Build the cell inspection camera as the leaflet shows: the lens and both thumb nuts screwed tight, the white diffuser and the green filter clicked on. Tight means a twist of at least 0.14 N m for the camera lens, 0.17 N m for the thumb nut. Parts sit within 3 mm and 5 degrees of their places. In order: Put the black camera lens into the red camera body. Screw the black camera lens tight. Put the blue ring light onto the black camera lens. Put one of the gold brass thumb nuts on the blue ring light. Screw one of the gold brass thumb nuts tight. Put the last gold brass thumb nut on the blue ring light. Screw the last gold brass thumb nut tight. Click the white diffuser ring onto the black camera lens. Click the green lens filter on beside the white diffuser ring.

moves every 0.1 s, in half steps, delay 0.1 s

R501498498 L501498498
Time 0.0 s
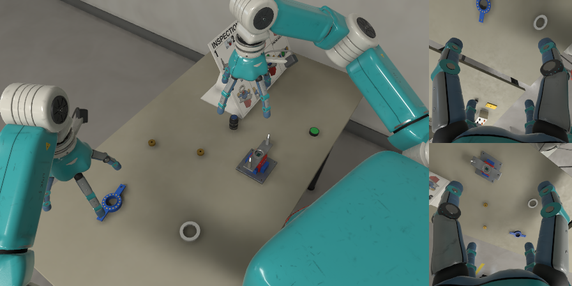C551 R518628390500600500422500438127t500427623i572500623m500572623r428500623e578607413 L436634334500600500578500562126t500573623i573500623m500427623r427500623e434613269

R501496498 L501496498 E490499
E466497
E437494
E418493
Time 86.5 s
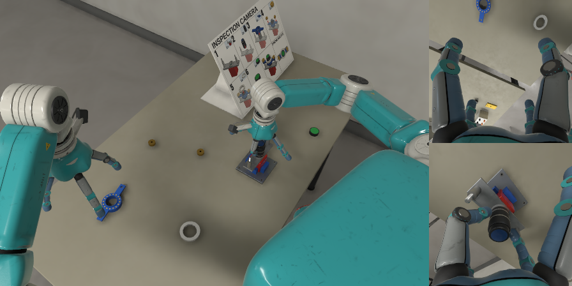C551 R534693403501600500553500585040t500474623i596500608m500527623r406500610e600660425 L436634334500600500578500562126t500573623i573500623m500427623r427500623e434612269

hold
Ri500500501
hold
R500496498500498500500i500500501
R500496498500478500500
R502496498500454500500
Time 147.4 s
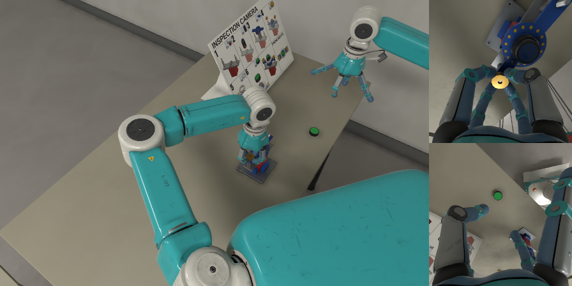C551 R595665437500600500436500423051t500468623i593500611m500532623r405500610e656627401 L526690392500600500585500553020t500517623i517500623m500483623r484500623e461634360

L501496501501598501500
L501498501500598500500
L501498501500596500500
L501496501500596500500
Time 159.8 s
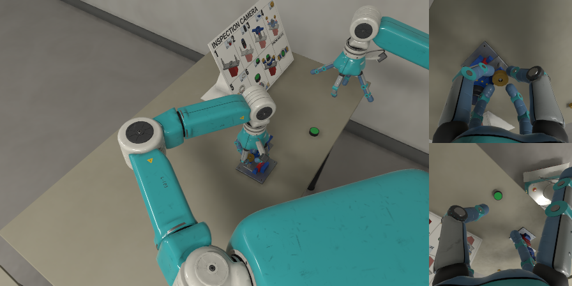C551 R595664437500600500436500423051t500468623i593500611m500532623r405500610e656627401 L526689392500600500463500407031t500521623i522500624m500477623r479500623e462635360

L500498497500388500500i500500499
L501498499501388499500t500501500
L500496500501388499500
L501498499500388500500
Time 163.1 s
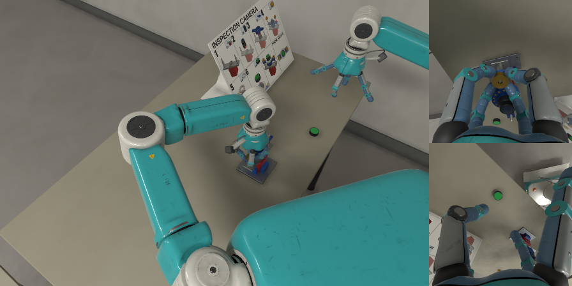C551 R595664437500600500436500423051t500468623i593500611m500532623r405500610e656627401 L526691392500600500400500509022t500518624i519500624m500482624r483500624e462631360

Lt500492496i490500495m500510494r509500495
L500498497t500494498i492500497m500508497r506500497
Lm500507497
L500498497
hold
L501500499r506500497
hold
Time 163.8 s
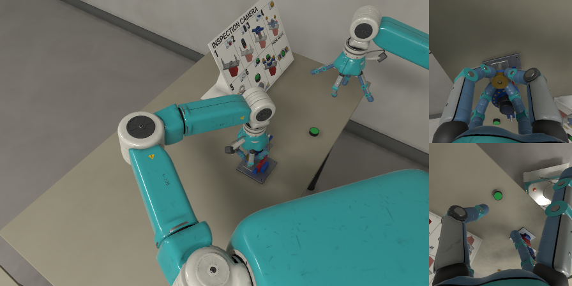C551 R595664437500600500436500423051t500468623i593500611m500532623r405500610e656627401 L526691392500600500400500509021t500517623i518500623m500483623r484500623e462631360

hold
L500498497500506500500t500494497i492500496m500508496r507500497
L500498497500524500500i491500496m501509496
L501500499500546500500t500493497i490500496m501510496r508500496
L501498499500570500500t500494497m501510496
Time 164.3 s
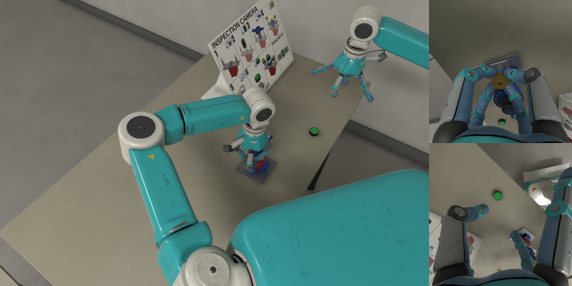C551 R595664437500600500436500423051t500468623i593500611m500532623r405500610e656627401 L526691392500600500403500526020t500516623i518500623m500483623r484500623e462631360

L501498499500584500500m501510496
L501498499500590500500m501510496
L499498499500590500500
L499500499500590500500
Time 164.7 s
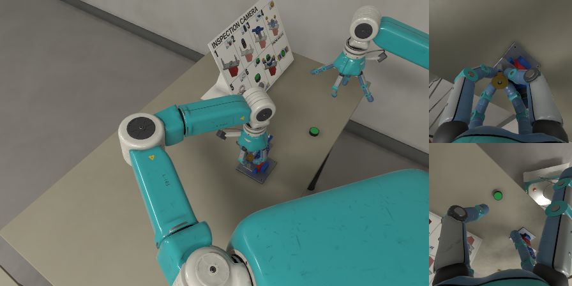C551 R595664437500600500436500423051t500468623i593500611m500532623r405500610e656627401 L526691392500600500439500579020t500516623i518500623m500483623r484500623e462632360

L499498499500590500500
L500498497500592500500
L499498499500592500500
L500498500500590500500
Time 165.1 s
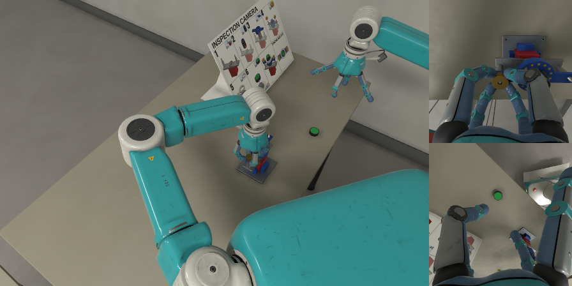C551 R595665437500600500436500423051t500468623i593500611m500532623r405500610e656627401 L526691392500600500502500600020t500516623i517500623m500483623r483500623e462633360

L500498500500590500500
L499498499501590499500
L499498499501592499500
L500498500501592501500
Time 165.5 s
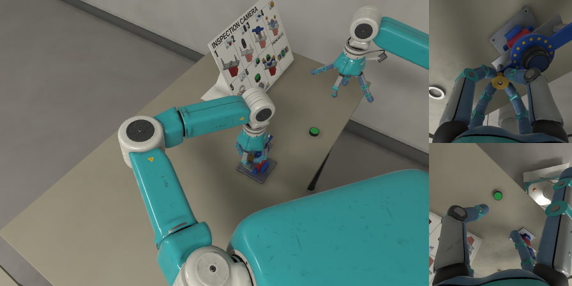C551 R595665437500600500436500423051t500468623i593500611m500532623r405500610e656627401 L526691392500600500564500577020t500517623i517500623m500483623r483500623e461634360

L500498500501590501500
L500498500500590500500
L500498500500592500500
L500496500500592500500
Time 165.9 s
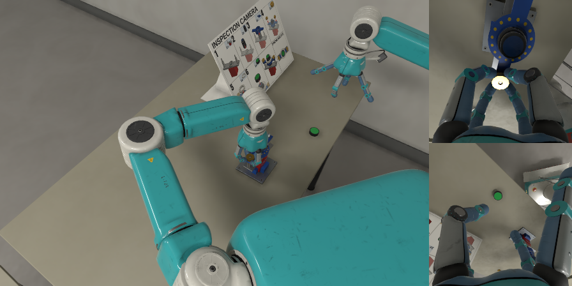C551 R595665437500600500436500423051t500468623i593500611m500532623r405500610e656627401 L526691392500600500598500520020t500517623i517500623m500483623r483500623e462635360

L500498500500590500500
L500498500500590500500
L500498500500590500500
L500498500500592500500
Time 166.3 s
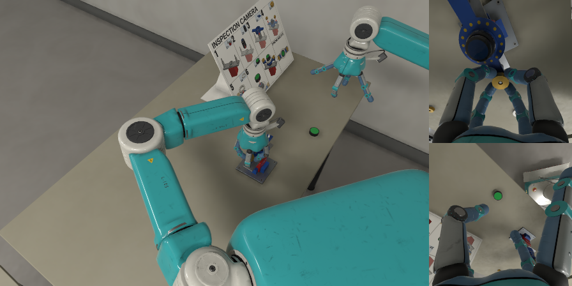C551 R595665437500600500436500423051t500468623i593500611m500532623r405500610e656627401 L526691392500600500589500455020t500517623i517500623m500483623r483500623e461636360

L500496500500592500500
L501498499500590500500
L501498499500590500500
L500498500500592500500
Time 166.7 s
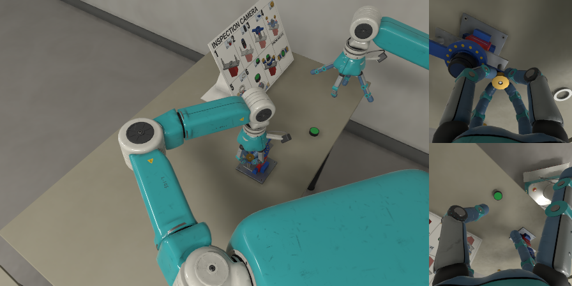C551 R595665437500600500436500423051t500468623i593500611m500532623r405500610e656627401 L526691392500600500542500409020t500517623i517500623m500483623r483500623e461636360

L500496500500592500500
L501496499500590500500
L501498499500590500500
L501498499500592500500
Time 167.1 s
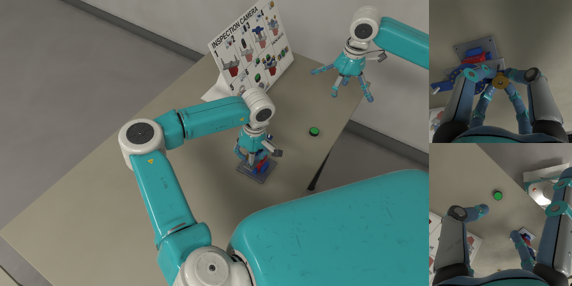C551 R595665437500600500436500423051t500468623i593500611m500532623r405500610e656627401 L526691392500600500476500403020t500517623i517500623m500483623r483500623e461637360

L501498499500584500500
L500498500500566500500
L500498500500546500500
L501498499500522500500
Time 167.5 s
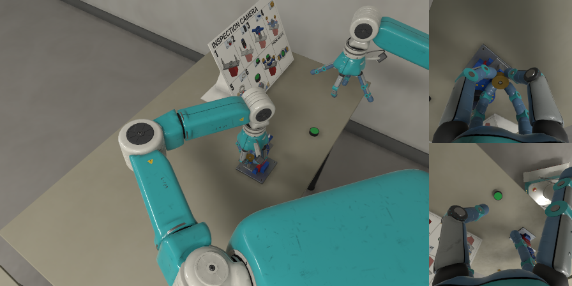C551 R595665437500600500436500423051t500468623i593500611m500532623r405500610e656627401 L526691392500600500432500427020t500517623i517500623m500483623r483500622e461637360

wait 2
Lt500496499i495500498m500506498r505500498
Lt500499500i499500500m500501500r501500500
Lt500501500i501500500m500499500r499500500
Lt500502500i502500500m500497500r497500500
Lt500503500i503500500m500497500r497500500
Lm500497500
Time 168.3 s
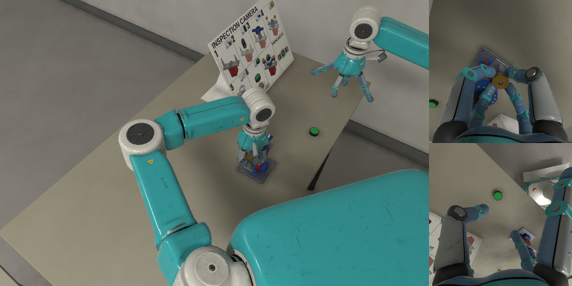C551 R595665437500600500436500423051t500468623i593500611m500532623r405500610e656627401 L526691392500600500430500428025t500520623i520500623m500482623r480500623e461637360

Lr499500500
Lm500497501
L499494499500492500500m500497501
L500488497500472500500m500496501
L501484499501446501500
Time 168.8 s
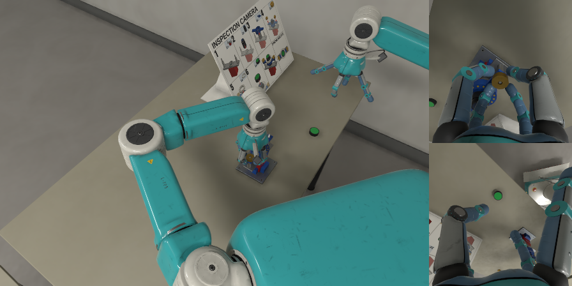C551 R595664437500600500436500423051t500468623i593500611m500532623r405500610e656627401 L526691392500600500437500422028t500521623i521500623m500479623r480500623e461637360

L501490499501416501500m500499500
L501496499500396500500r499500500
L500498497501388499500
L500496497501388499500t500501500
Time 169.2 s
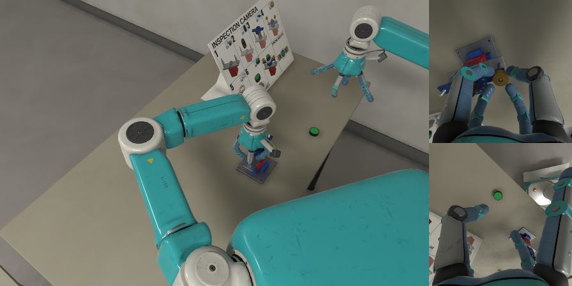C551 R595664437500600500436500423051t500468623i593500611m500532623r405500610e656627401 L526690392500600500503500400029t500521623i521500623m500478623r480500623e461636360

L500496497500388500500r499500500
L501498499500388500500
L501498499500388500500
L501498499500388500500
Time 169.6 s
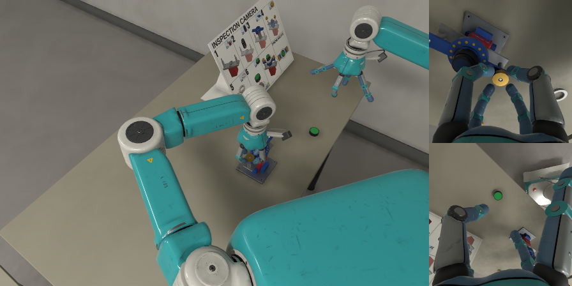C551 R595664437500600500436500423051t500468623i593500611m500532623r405500610e656627401 L526690392500600500576500435030t500522623i521500623m500478623r479500623e461635360

L500498497500388500500
L500498497501388499500
L500498500501388499500
L500498500500388500500
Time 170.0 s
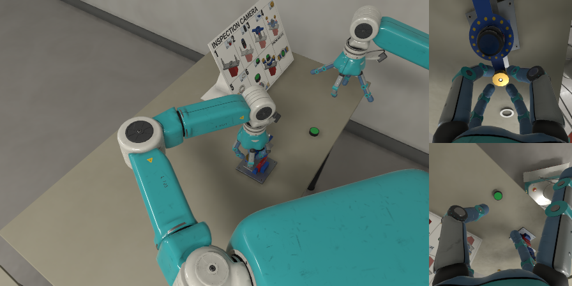C551 R595664437500600500436500423051t500468623i593500611m500532623r405500610e656627401 L526690392500600500599500512030t500522623i521500623m500478623r479500623e461635360

L501496499500388500500
L501496499500388500500
L501498499500388500500
L501498499500388500500
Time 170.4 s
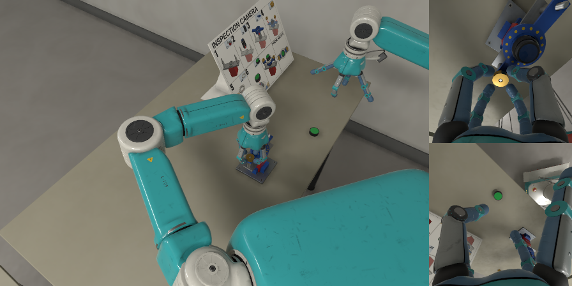C551 R595664437500600500436500423051t500468623i593500611m500532623r405500610e656627401 L526690392500600500558500582030t500522623i521500623m500478623r479500623e461634360

L501496499500388500500e499488499
L500496497500388500500
L500496497500388500500
L500496497500388500500
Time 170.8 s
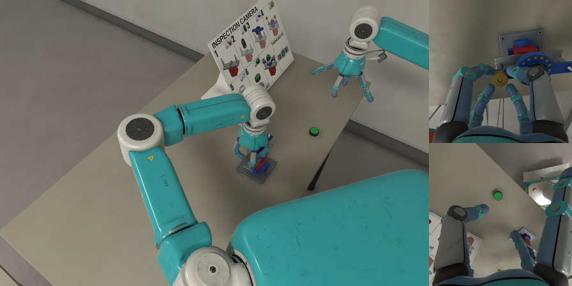C551 R595664437500600500436500423051t500468623i593500611m500532623r405500610e656628401 L526690392500600500478500598030t500522623i521500623m500478623r479500623e461632360

L500496497500388500500
L501498499500388500500
L500498500500388500500
L500500500500396500500
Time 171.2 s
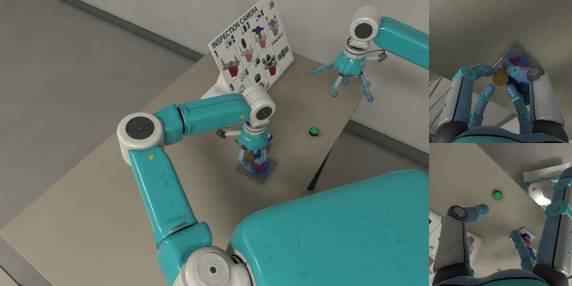C551 R595664437500600500436500423051t500468623i593500611m500532623r405500610e656628401 L526690392500600500413500550030t500522623i521500623m500478623r479500623e462631360

L501504499500418500500
L503506497500446500500
L501502499500474500500
hold
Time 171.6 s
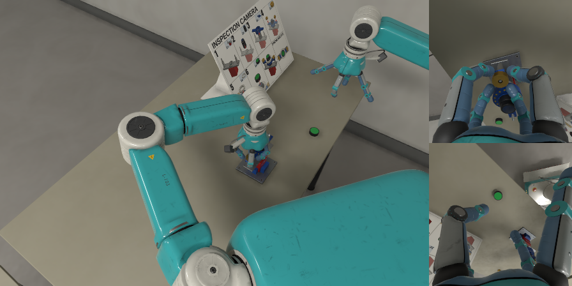C551 R595664437500600500436500423051t500468623i593500611m500532623r405500610e656628401 L527691392500600500400500509030t500522623i521500623m500478623r479500623e462631360

hold
Lt500497500i497500500m500503500r502500500
Lt500494500i495500500m500505500r504500500
Li495500500m500505500r504500500
Lt500494500i497500500m500506500r504500501
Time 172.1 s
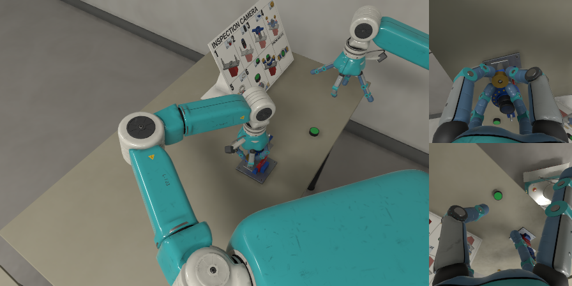C551 R595664437500600500436500423051t500468623i593500611m500532623r405500610e656628401 L526691392500600500400500509023t500518624i519500624m500481623r481500623e462631360

Lt500500499i500500499m500506499r505500500
L501498499500514500500t500500499m500501499r505500500
L501498499500530500500t500495498i495500498m500504498r503500498
L500498497500552500500t500490497i489500496m500509496r507500496
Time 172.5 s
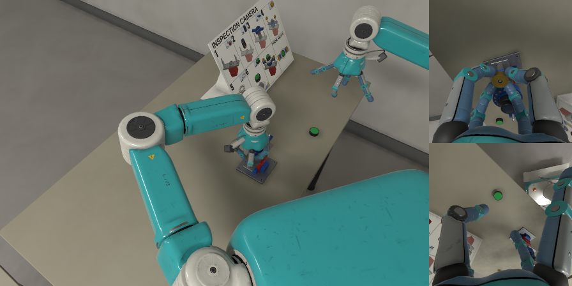C551 R595665437500600500436500423051t500468623i593500611m500532623r405500610e656628401 L527691392500600500402500519022t500518624i520500623m500483624r484500624e462631360

L500498497500570500500t500491498i490500497m500508497r506500497
L500498497500578500500t500493497m500509497r506500497
L500498497500580500500m500509496
L500496497501580501500r507500497
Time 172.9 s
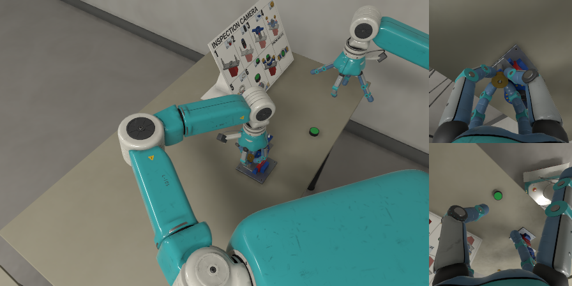C551 R595664437500600500436500423051t500468623i593500611m500532623r405500610e656628401 L526691392500600500426500568020t500516624i518500624m500483624r484500623e462632360

L500496497501580501500
L500496497500580500500t500493497i491500496m500510496
L499498499500582500500
L499498499500582500500
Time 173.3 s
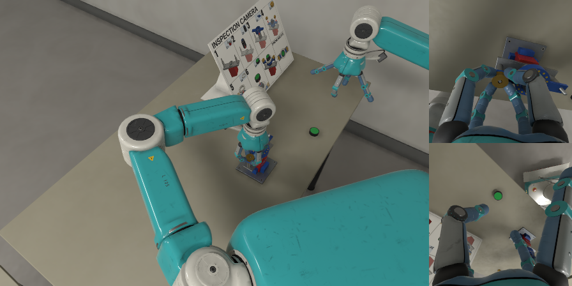C551 R595665437500600500436500423051t500468623i593500611m500532623r405500610e656628401 L526691392500600500478500597020t500516624i517500623m500483624r483500623e462633360

L500496500500580500500i491500496m501511495r508500496
L500498500500580500500t500492497i490500496r509500496
L500498500500580500500m500512495r510500496
L500496500500580500500t500492496
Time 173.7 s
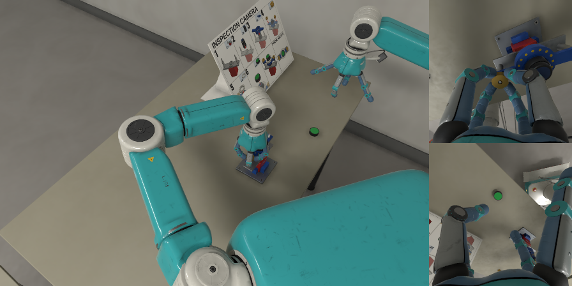C551 R595665437500600500436500423051t500468623i593500611m500532623r405500610e656628401 L526691392500600500536500593020t500516624i517500623m500483624r484500623e462634360

L500496500500580500500
L499496499501580499500
L499496499501582499500
L500496500501582501500
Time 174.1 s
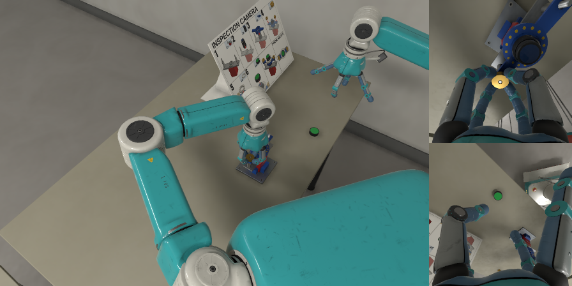C551 R595665437500600500436500423051t500468623i593500611m500532623r405500610e656628401 L526691392501600500583500556020t500517624i517500623m500483624r484500623e461635360

L500496500501580501500
L500496500500580500500
L500496500500580500500
L500496500500580500500
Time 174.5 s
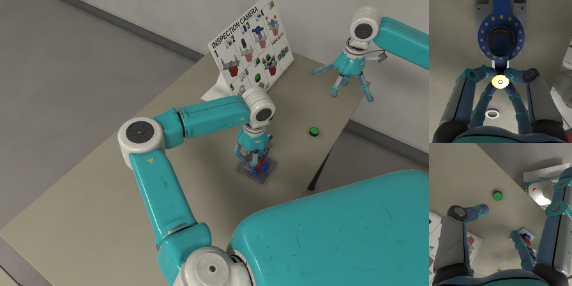C551 R595665437500600500436500423051t500468623i593500611m500532623r405500610e656628401 L526691392500600500600500500020t500517624i517500623m500483624r483500623e461635360

L501496499500580500500
L501496499500582500500
L501496499500582500500
L501496499500580500500
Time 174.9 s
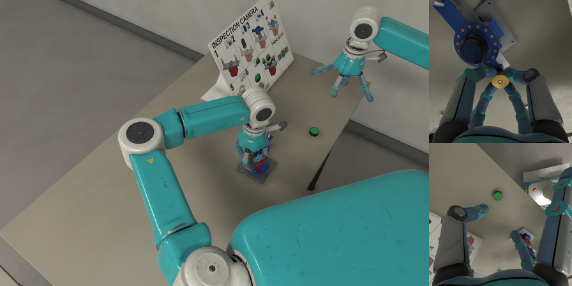C551 R595665437500600500436500423051t500468623i593500611m500532623r405500610e656628401 L526691392500600500582500443020t500517624i517500623m500483624r484500623e461636360

L500496500500580500500
L500496500500580500500
L500496500500582500500
L501496499500582500500
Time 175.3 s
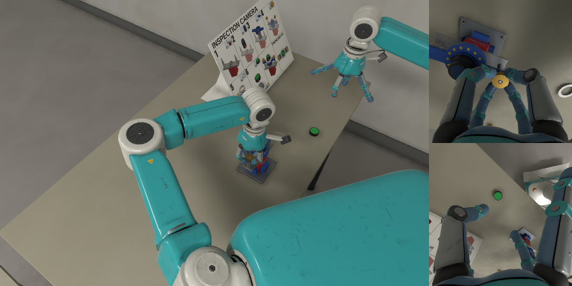C551 R595665437500600500436500423051t500468623i593500611m500532623r405500610e656628401 L526691392500600500536500407020t500517624i517500623m500483624r484500623e461637360

L501496499500580500500e499494499
L500496500500580500500
L500496500500580500500
L501498499500580500500
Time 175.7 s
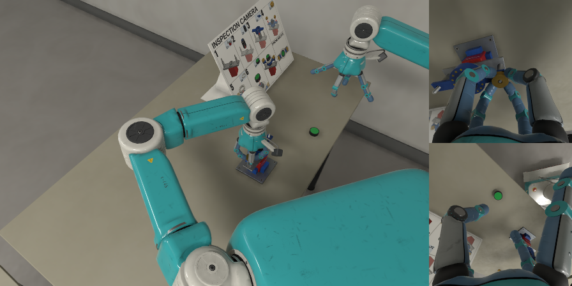C551 R595664437500600500436500423051t500468623i593500611m500532623r405500610e656627401 L526691392500600500477500403020t500517624i517500624m500483624r484500623e461636360

L501498499501580499500
L501496499500568500500
L501496499500550500500
L501496499500530500500
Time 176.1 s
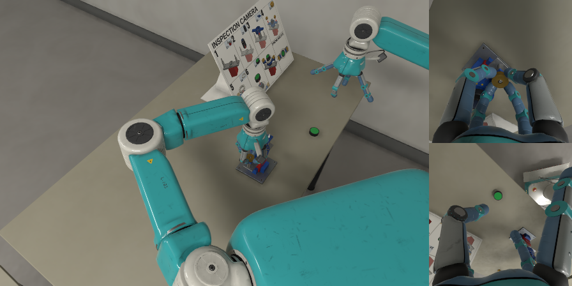C551 R595665437500600500436500423051t500468623i593500611m500532623r405500610e656627401 L526691392500600500434500425020t500517624i517500624m500484624r484500623e461636360

hold
L501498499500500500500
hold
hold
